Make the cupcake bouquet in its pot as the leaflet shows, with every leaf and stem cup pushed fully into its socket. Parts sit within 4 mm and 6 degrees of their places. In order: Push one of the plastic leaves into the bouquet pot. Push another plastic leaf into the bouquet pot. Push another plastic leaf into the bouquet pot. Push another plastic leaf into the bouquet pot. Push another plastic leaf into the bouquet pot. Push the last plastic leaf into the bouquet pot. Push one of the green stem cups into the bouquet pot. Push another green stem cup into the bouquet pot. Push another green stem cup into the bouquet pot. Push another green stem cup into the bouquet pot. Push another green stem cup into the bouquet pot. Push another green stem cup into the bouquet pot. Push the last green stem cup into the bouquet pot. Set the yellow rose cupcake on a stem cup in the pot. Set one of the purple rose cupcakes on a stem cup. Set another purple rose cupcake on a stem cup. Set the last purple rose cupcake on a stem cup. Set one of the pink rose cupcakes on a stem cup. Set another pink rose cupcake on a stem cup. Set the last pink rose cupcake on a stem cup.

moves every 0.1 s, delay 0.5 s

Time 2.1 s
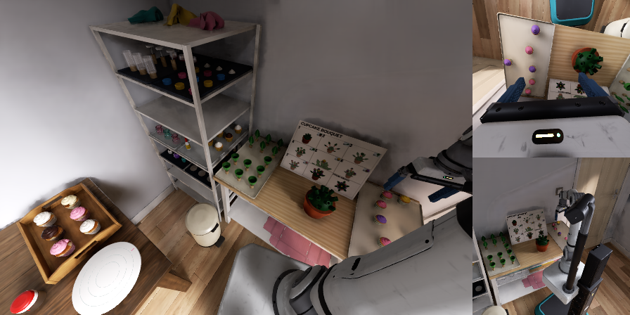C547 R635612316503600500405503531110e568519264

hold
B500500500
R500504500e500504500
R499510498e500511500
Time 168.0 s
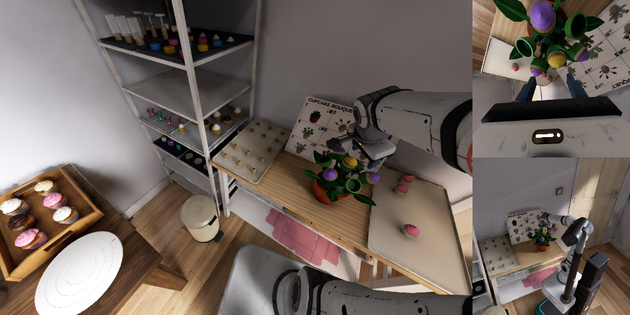C547 R607592339549585518478492597062e546517244

R560519513497500502500
R559523513498500502500
R557526513498500502500
R555530513498500503500
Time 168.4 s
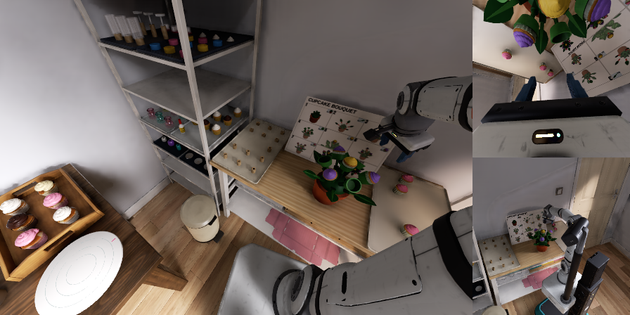C547 R633594346545588514479495598062e557518262

R553535512497500503500
R550539511497500502500
R546543511498500502500
R542547509498500502500
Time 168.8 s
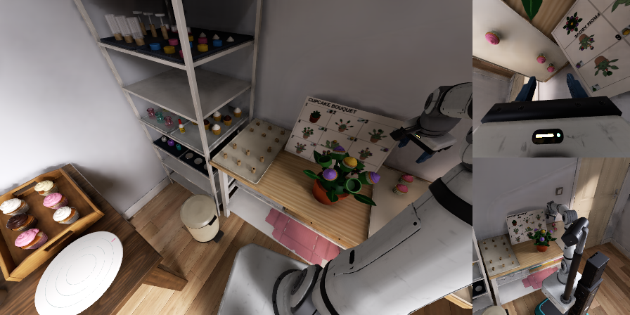C547 R659603352541590510479499598062e575524278

R537549508498500502500
R528544506
R520538505499501501500
R512530503
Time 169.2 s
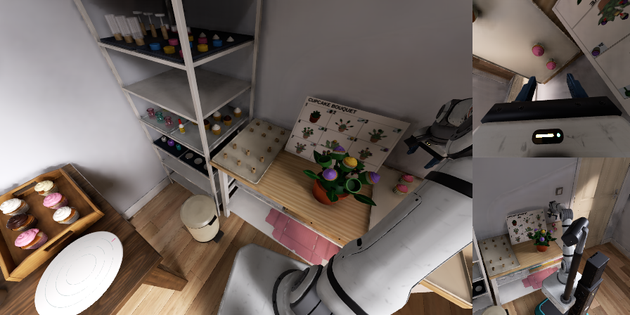C547 R680619357537593507479501598062e594537291

R508523503
R504511501
hold
hold
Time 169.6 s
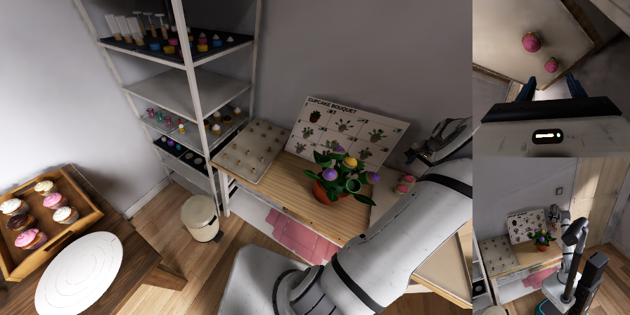C547 R693638360534594504479503598062e607552299

hold
R503510501
R506519501500499499500
R507522501
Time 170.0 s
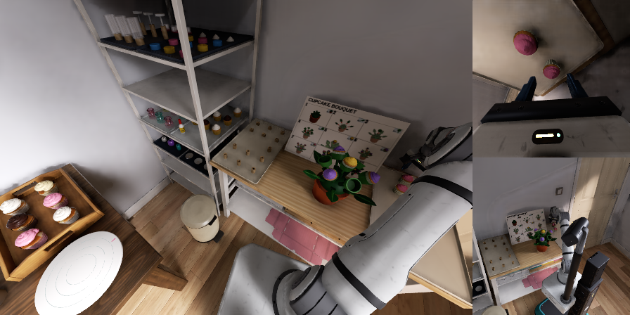C547 R696644360534594504479504598062e610556300

R506517501500500500460
R504510501500500500460
R502506500500500500460
hold
R500500500
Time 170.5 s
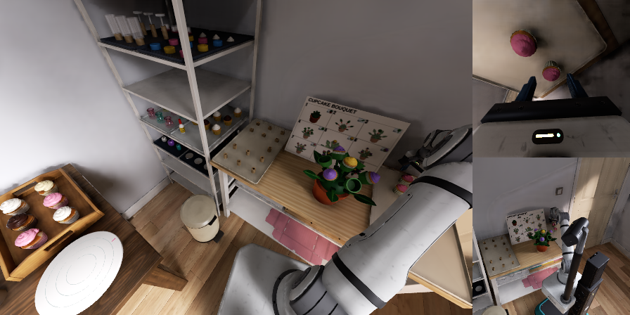C547 R697649360535594504479504598062e612559302

hold
R500500500500500500460
R500500500500500500460
R500500500500500500490
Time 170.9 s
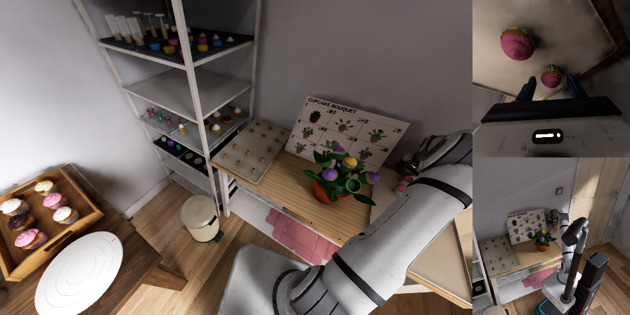C547 R699653361535594504479504598062e614561302

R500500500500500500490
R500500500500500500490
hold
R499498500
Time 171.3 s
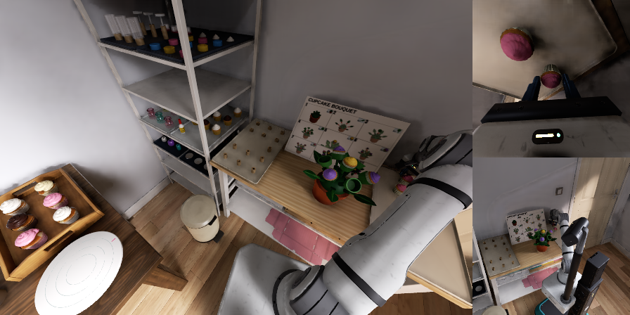C547 R699653361535594504479504598043e614561303

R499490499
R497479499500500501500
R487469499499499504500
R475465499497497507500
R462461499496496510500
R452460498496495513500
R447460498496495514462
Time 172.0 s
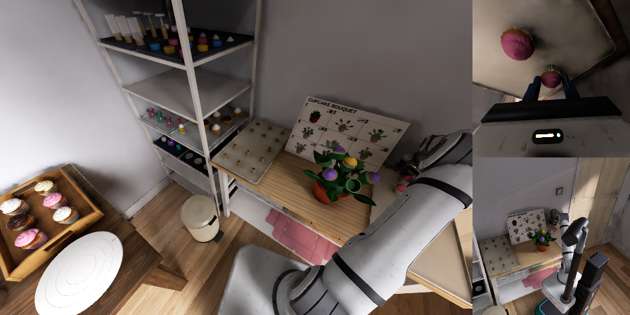C547 R698651361535594504479504598043e613559302

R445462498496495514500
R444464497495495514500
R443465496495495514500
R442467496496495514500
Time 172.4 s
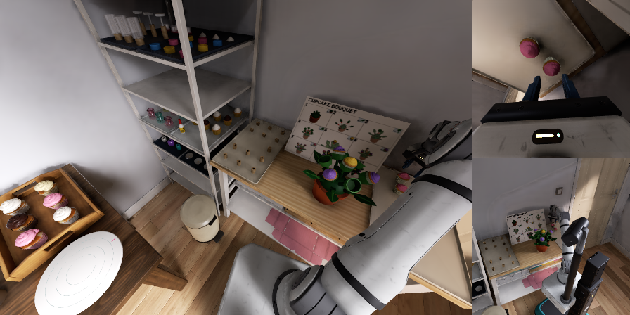C547 R686635360524597501474505596034e605549299

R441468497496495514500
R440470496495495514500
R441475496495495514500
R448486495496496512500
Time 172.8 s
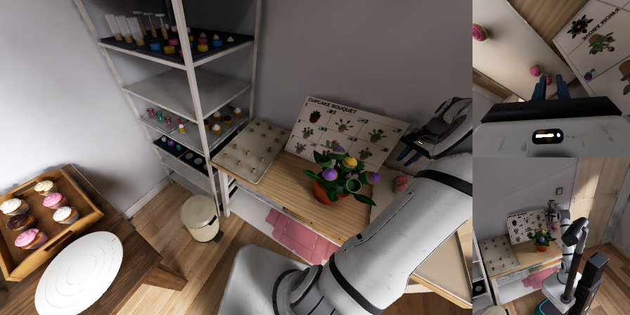C547 R663619359505600496466506594011e595540295

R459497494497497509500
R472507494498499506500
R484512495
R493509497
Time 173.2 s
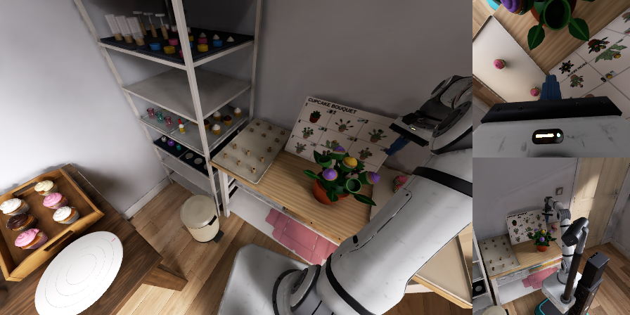C547 R641607357488599490459504591000e587534292

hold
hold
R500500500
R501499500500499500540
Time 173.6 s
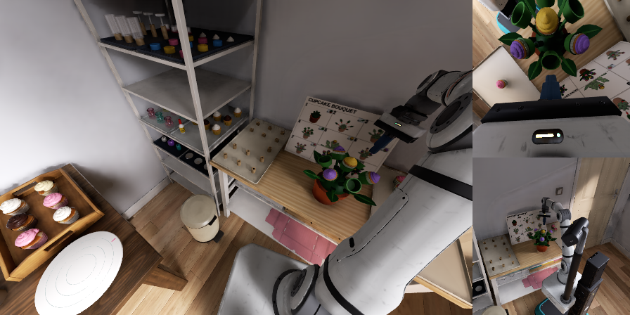C547 R622605354476596485454503589000e581530289

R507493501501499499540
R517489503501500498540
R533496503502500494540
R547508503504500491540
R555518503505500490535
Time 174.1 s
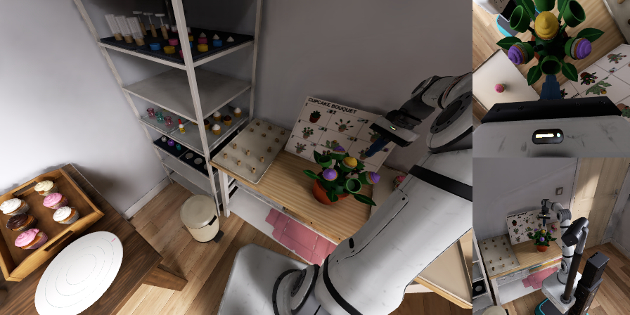C547 R621607353476596485454503589000e580530289

R558524503505499490500
R558528503505499490500
R558530502505500490500
R557531502505500489500
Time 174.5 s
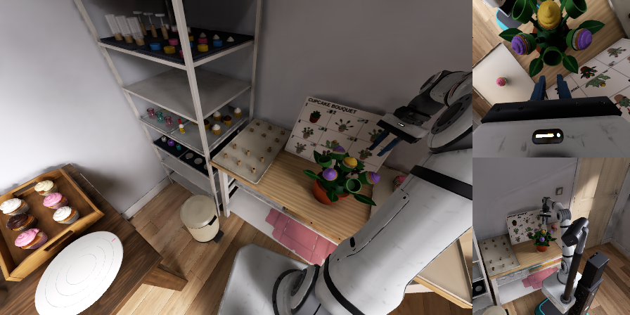C547 R629604354480597486454503589027e583532290

R556532503505500489500
R553534503505500489500
R549536503505499489500
R538534503504499491500
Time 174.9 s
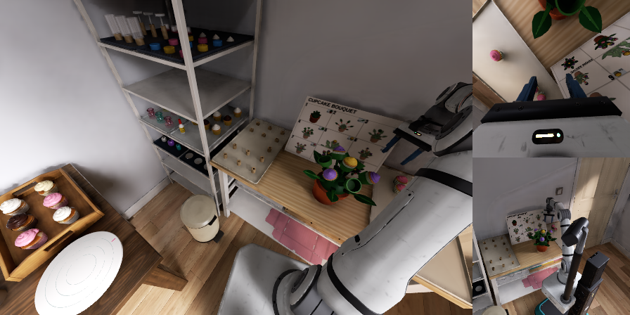C547 R656615356495600494454503589062e596541294

R526530503503500494500
R514524502
R506519502501500498500
R502511501
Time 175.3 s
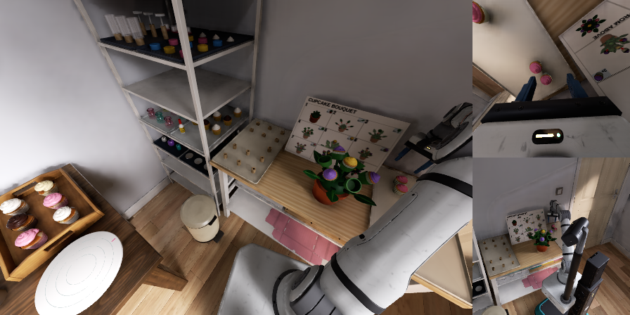C547 R679630358510599502454503589062e607550297

hold
hold
hold
R502510499
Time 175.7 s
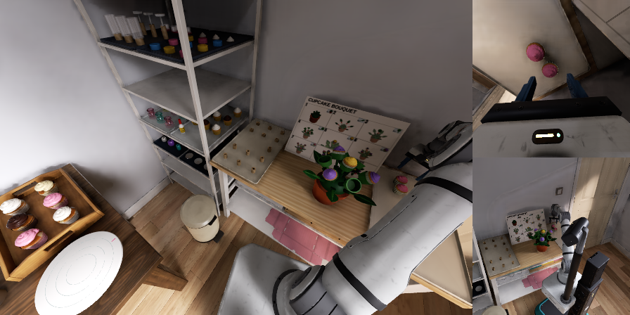C547 R689642359517598505454503589062e611556299

R504519499
R505522499
R504517500500500500460
R502511500500500500460
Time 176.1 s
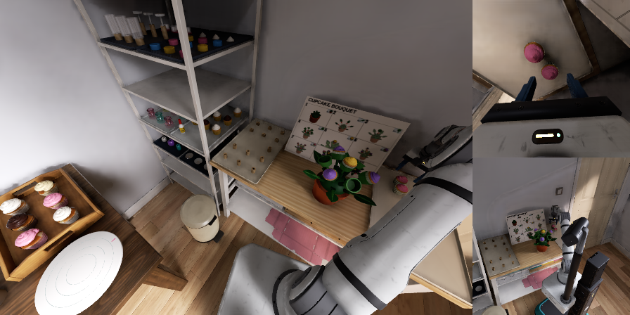C547 R689644359518598505454503589062e612556299

R501506501500500500460
R500502500500500500460
R500500500500500500460
R500500500500500500490
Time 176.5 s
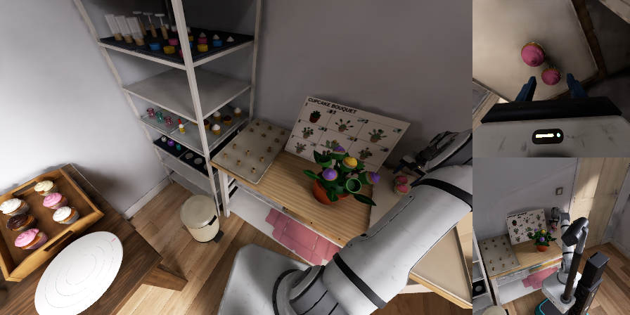C547 R690651359517598505454503589062e614559300

R500500500500500500490
R500500500500500500490
hold
hold
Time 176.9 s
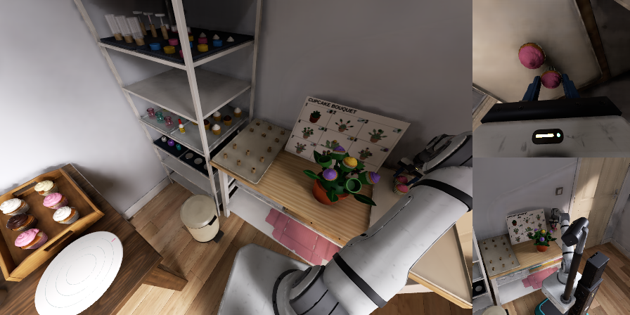C547 R691653359517598505454503589042e615561301

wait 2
R499490500
R498480500
R491470500
R482466500
R469462499498500504500
R458460498495500509500
R452460498494500512500
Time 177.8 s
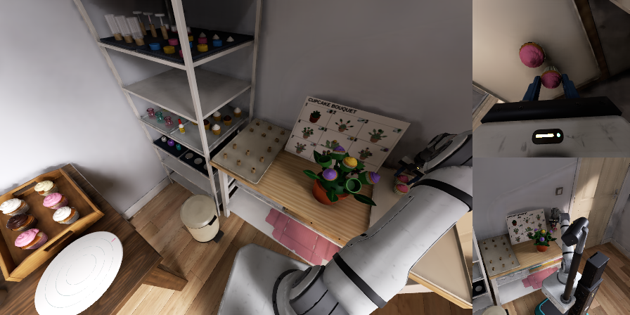C547 R691651359517598505454503589042e614561301

R449462498493501514500
R448463498493501515500
R448464498493500516500
R447465497493500516500
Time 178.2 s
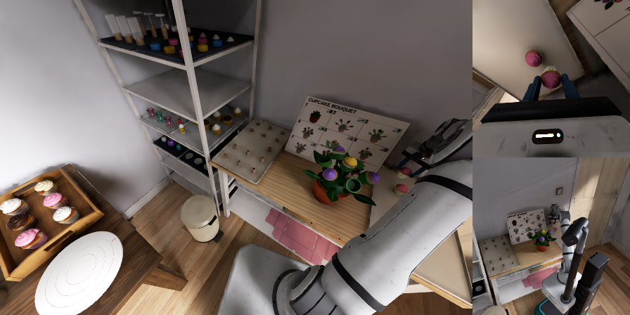C547 R678634359512599502454504589042e605549298

R446466498493501516500
R444469497492501516500
R445474496492500516500
R452486495494500514500
